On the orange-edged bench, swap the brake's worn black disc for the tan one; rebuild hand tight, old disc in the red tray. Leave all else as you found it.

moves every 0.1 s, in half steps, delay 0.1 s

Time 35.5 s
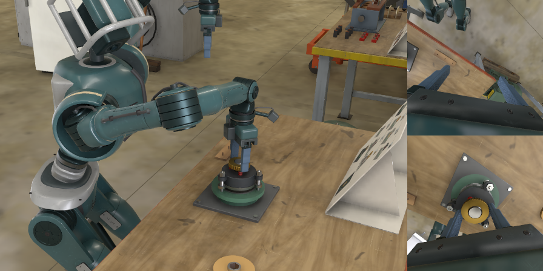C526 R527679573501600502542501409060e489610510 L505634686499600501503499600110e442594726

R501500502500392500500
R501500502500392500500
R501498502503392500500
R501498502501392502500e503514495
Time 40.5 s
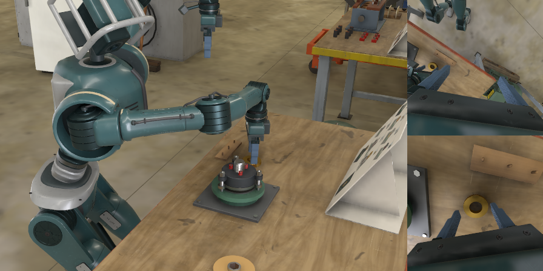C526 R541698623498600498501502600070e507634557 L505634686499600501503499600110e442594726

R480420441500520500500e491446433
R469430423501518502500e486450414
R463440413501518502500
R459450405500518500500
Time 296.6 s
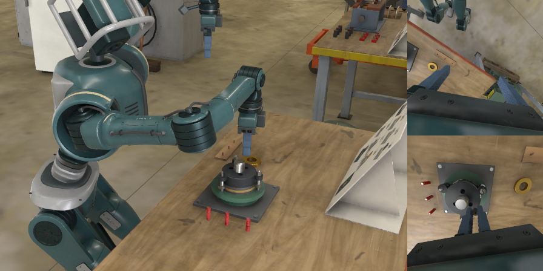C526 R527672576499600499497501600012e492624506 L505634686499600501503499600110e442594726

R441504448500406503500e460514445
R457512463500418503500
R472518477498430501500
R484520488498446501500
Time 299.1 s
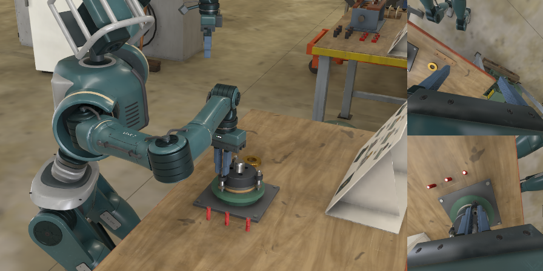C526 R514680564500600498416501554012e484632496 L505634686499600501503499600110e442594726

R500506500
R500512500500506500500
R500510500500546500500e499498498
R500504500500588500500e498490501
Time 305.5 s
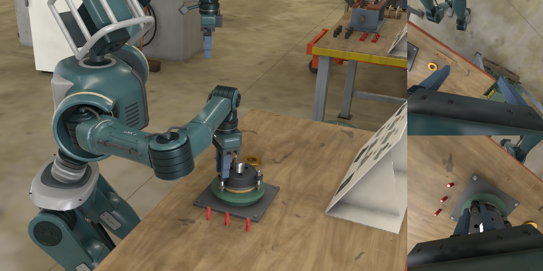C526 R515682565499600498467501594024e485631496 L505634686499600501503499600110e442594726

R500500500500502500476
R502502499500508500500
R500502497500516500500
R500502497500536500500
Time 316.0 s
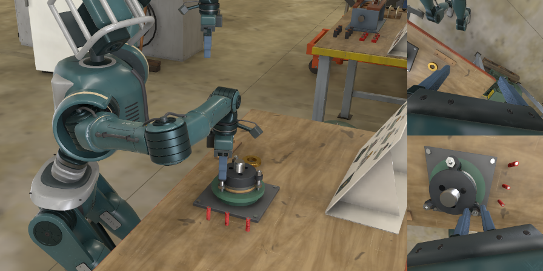C526 R515682564501600501514501401024e483623497 L505634686499600501503499600110e442594726

R500500500500382500500e502508499
R500500500502382499500
R500500500500382500500
R500500500500382500500
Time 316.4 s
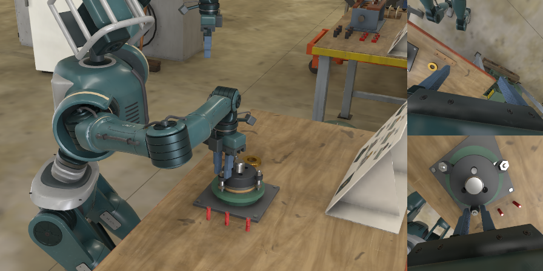C526 R515682565500600502580501440024e483625496 L505634686499600501503499600110e442594726

R500500500500382500500e502508499
R499500498500384500500
R499502498500382500500
R498502501500382500500e500508497
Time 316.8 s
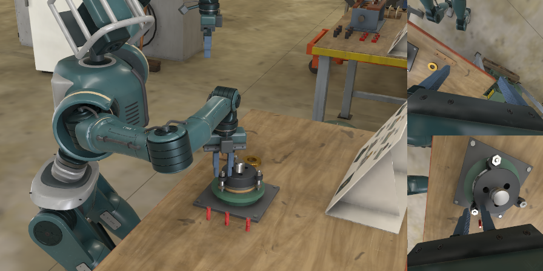C526 R515682565498600502597501525024e484627496 L505634686499600501503499600110e442594726

R498500501500382500500
R500500500500382500500
R500500500500384500500
R500500500500382500500e501504502
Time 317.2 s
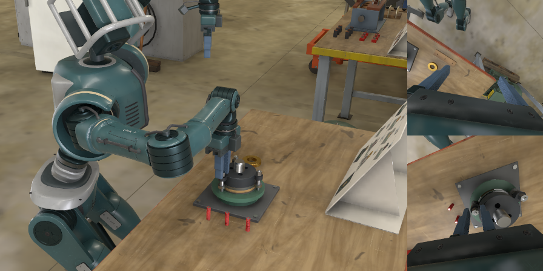C526 R515683565498600500530501595024e484631496 L505634686499600501503499600110e442594726

R501500502500390500500
R501500502500432500500
R500500500500476500500
hold
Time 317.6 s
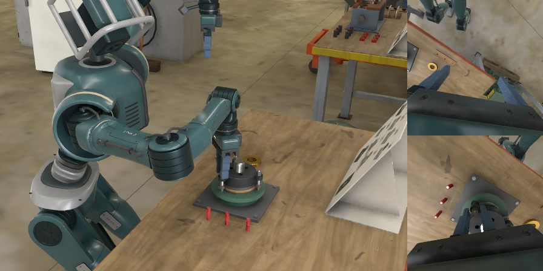C526 R515682565499600499468501595024e485631496 L505634686499600501503499600110e442594726

hold
R500500500500508500476
R500500500500518500500
R500500500500538500500
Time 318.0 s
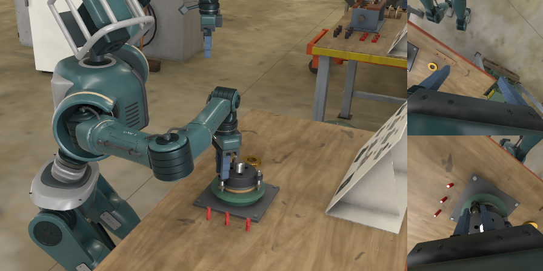C526 R515682565499600499471501596020e485631496 L505634686499600501503499600110e442594726

R500500500500560500500
R500500500500586500500e498488501
R500500500500606500500
R500500500500614500500
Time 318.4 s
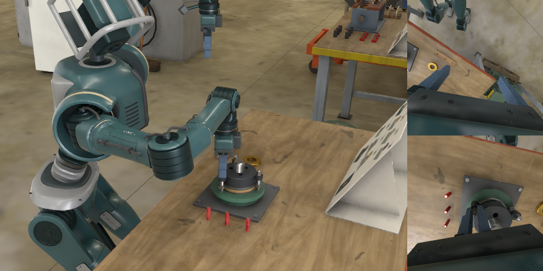C526 R515682565498600500524501597013e484629496 L505634686499600501503499600110e442594726

R500500500500618500500
R500500500500618500500e498488501
R500500500501618502500
R500500500501618502500
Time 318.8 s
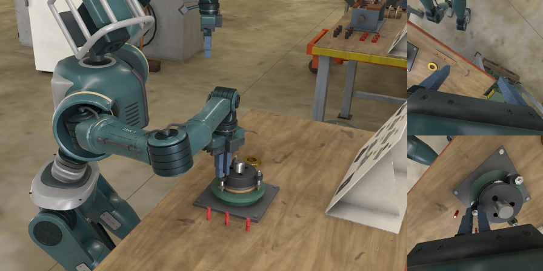C526 R515682565498600501585501553012e484628496 L505634686499600501503499600110e442594726

R500500500500618500500e498490501
R500500500500618500500
R500502500500618500500e497484503
R500502500500618500500
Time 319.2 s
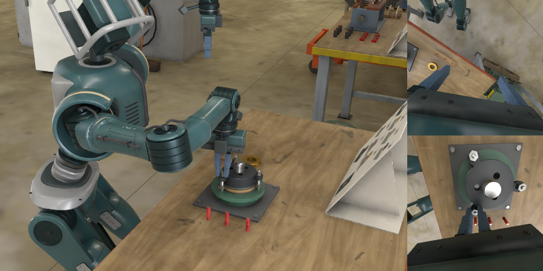C526 R515683565500600503590501456012e483625496 L505634686499600501503499600110e442594726

R500502500498618501500
R500500500500618500500
R500500500500618500500e497484503
R500500500500618500500
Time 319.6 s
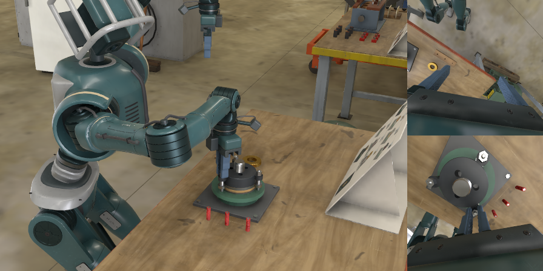C526 R515683564502600502532501405012e483624496 L505634686499600501503499600110e442594726

R501502502500618500500
R501502502500616500500
R501502502500616500500e498484504
R501502502500618500500
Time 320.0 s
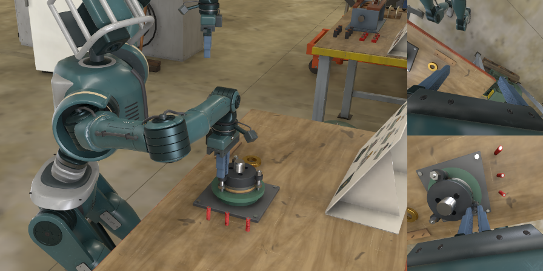C526 R515683564502600500446501416012e483621497 L505634686499600501503499600110e442594726

R501500502500618500500
R501502502500618500500
R503502500500610500500e497482505
R503502500500568500500
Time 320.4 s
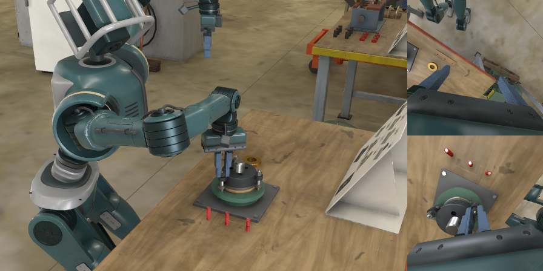C526 R514683565501600498400501500012e482617498 L505634686499600501503499600110e442594726

R503502500500524500500
hold
hold
R503500500500492500514
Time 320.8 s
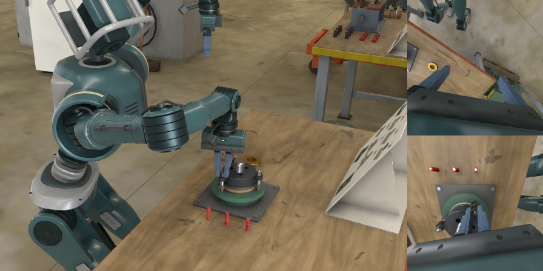C526 R514683565500600498402501520012e482616498 L505634686499600501503499600110e442594726

R503500500500482500512
R500500500500464500500
R497500500502442499500
R498500501502414499500
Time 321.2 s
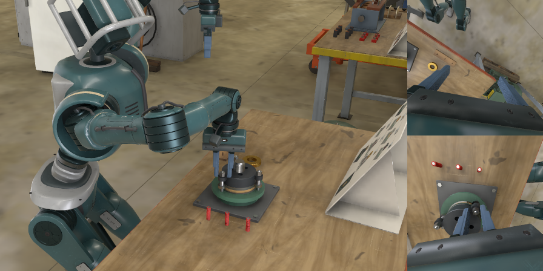C526 R515683565501600498400501500024e482618498 L505634686499600501503499600110e442594726

R500502500500394500500
R500502500500384500500
R500500500500382500500e502508499
R500498500500382500500
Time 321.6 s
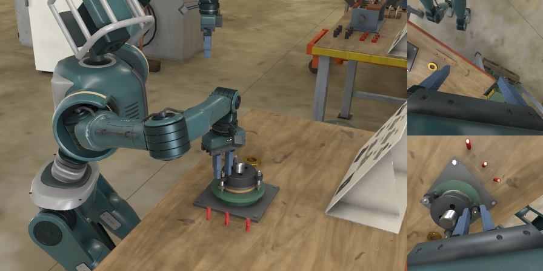C526 R515683565502600500423501436024e483621497 L505634686499600501503499600110e442594726

R500498500500382500500
R500500497500382500500
R499502498500382500500e500506497
R500502500500382500500
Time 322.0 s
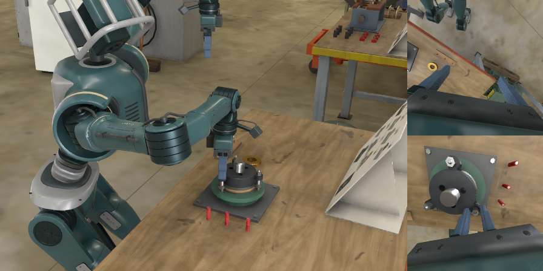C526 R515683564502600501502501400024e483623497 L505634686499600501503499600110e442594726

R498500501502382499500
R500500500502384499500
R500500500500384500500
R500500500500382500500e502508499
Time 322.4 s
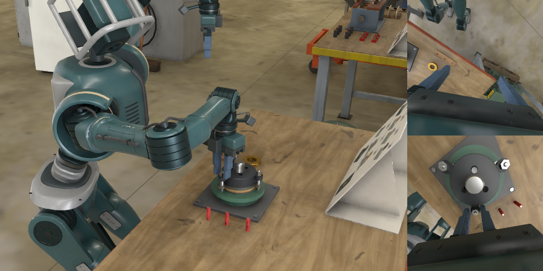C526 R515683565500600503586501448024e484626496 L505634686499600501503499600110e442594726

R501500502500382500500
R502498499500382500500
R502500499500382500500e500508497
R500502500500382500500
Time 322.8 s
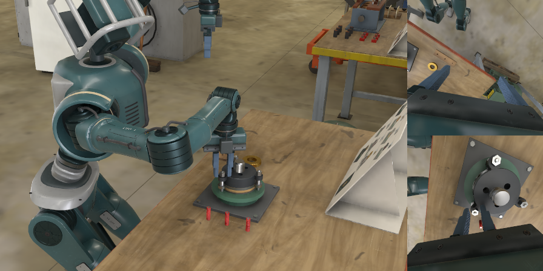C526 R515683565498600501594502535024e484628496 L505634686499600501503499600110e442594726

R501500502500382500500
R501500502500382500500e502508499
R500500500500382500500
R499500498500382500500
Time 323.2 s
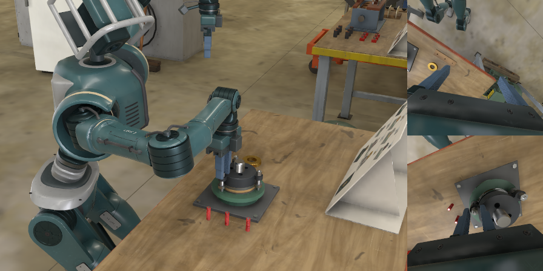C526 R515683565498600500542501591024e485630496 L505634686499600501503499600110e442594726

R499500498500390500500e501504502
R500500500500432500500
R500500500500476500500
hold
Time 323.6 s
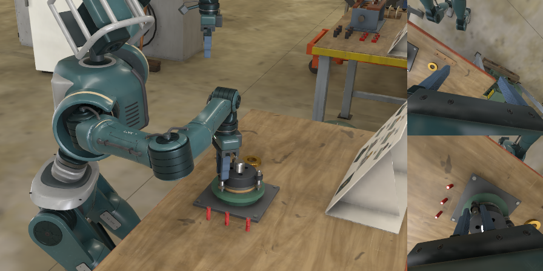C526 R515683565498600498469501595024e485631496 L505634686499600501503499600110e442594726

hold
R500498500500504500476
R500498500500510500500
R500498500500520500500
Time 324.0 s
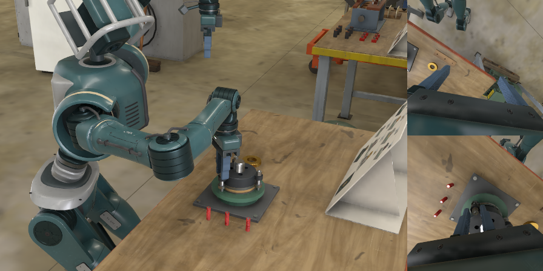C526 R515682565498600498470501595015e485631496 L505634686499600501503499600110e442594726

R502500499500534500500
R500500500500566500500
R500498500500598500500
R500498500500612500500e497488500
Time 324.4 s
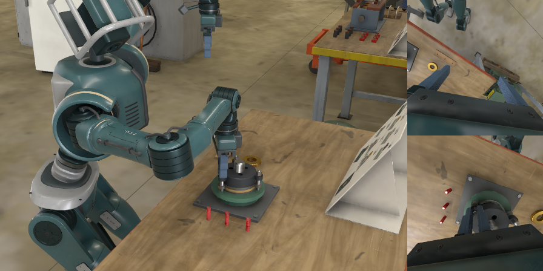C526 R515682565498600499508501600013e485631496 L505634686499600501503499600110e442594726

R500500500500614500500
R500500500500614500500
R500498500500614500500e497488500
R500498500500614500500
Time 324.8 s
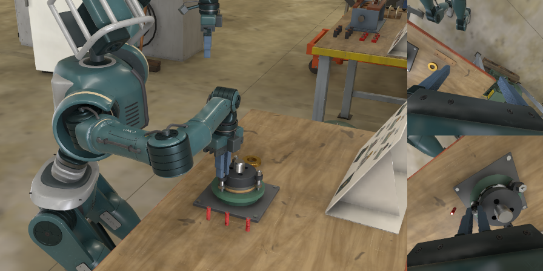C526 R515683565498600501581501558012e484628496 L505634686499600501503499600110e442594726

R500500500500614500500
R500500500500614500500e497488500
R500500500500614500500
R501500502500614500500
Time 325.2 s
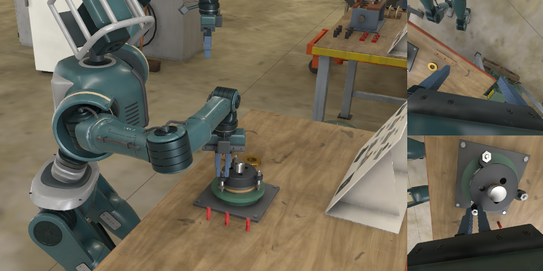C526 R515683565499600502599501486012e484626496 L505634686499600501503499600110e442594726

R501500502500614500500e498488501
R501500502500614500500
R501500502500614500500
R501500502500614500500e498486504
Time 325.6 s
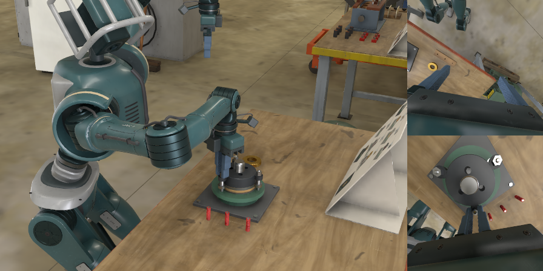C526 R515683564501600502544501410012e483624496 L505634686499600501503499600110e442594726

R501500502500614500500
R501500502500614500500
R500500500500606500500
R500500500500566500500e497486503
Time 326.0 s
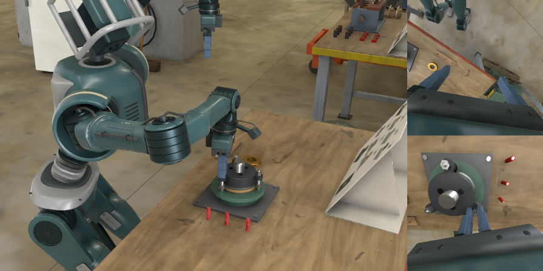C526 R515683564502600501461501408013e483622497 L505634686499600501503499600110e442594726

R500500500500524500500
hold
hold
R500500500500536500500
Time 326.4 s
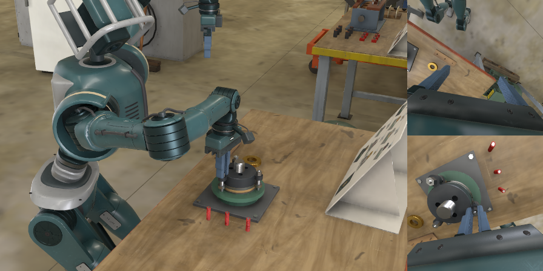C526 R515683564502600500444502417013e482620497 L505634686499600501503499600110e442594726

R500500500500570500500
R500500500498580501500
R500500500498574501500
R500500500500548500500
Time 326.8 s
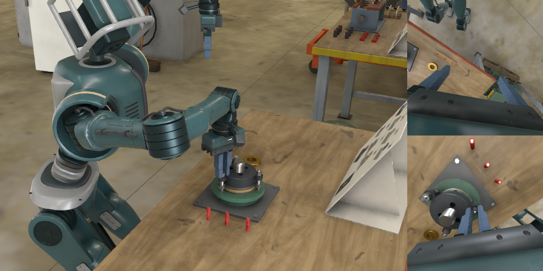C526 R514683565502600499412501452014e482619498 L505634686499600501503499600110e442594726

hold
hold
hold
R500500500500500500514
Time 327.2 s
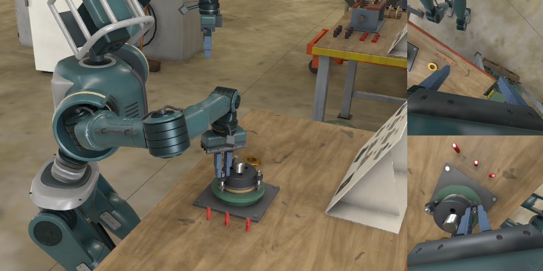C526 R514683565502600499407501464014e482619497 L505634686499600501503499600110e442594726

R500500500500500500510
hold
hold
R500488500
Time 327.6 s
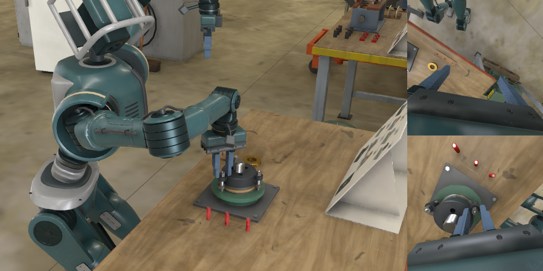C526 R514683565502600499407501464024e482619497 L505634686499600501503499600110e442594726

R502468499
R511464479500504500500
R527480446500508500500
R541504419500508500500e467514465
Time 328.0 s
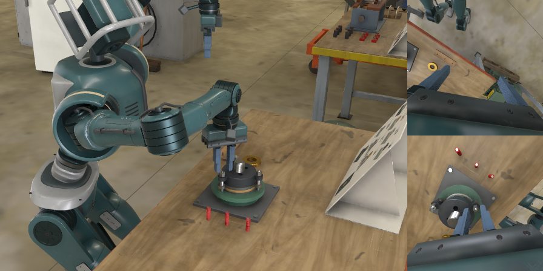C526 R516677561502600499406501466024e479618495 L505634686499600501503499600110e442594726

R547528405500506500500e467522465
R547540408500506500500
R539544420500506500500
R531542435500506500500
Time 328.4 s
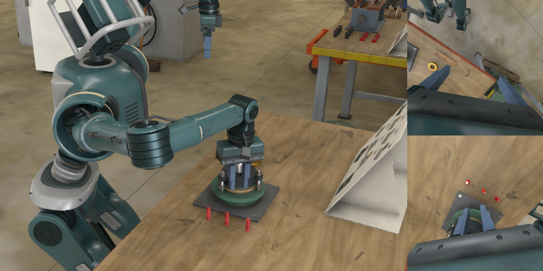C526 R526683542501600499404501471024e473624488 L505634686499600501503499600110e442594726

R521536455499504498500
R513530472499504498500
R506526489
R503520497
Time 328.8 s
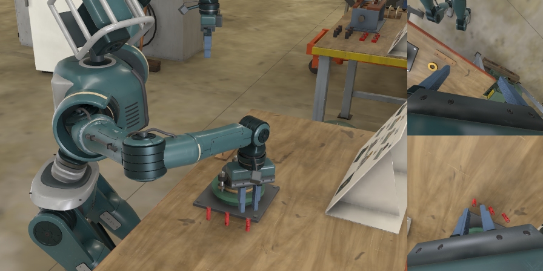C526 R530690533502600499403501474024e472627487 L505634686499600501503499600110e442594726

hold
R500502500
hold
hold
hold
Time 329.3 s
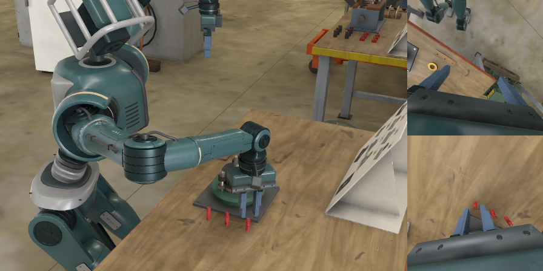C526 R531693533502600499403501475024e472628487 L505634686499600501503499600110e442594726

R502514499
R503528500
R503526500
R501518502
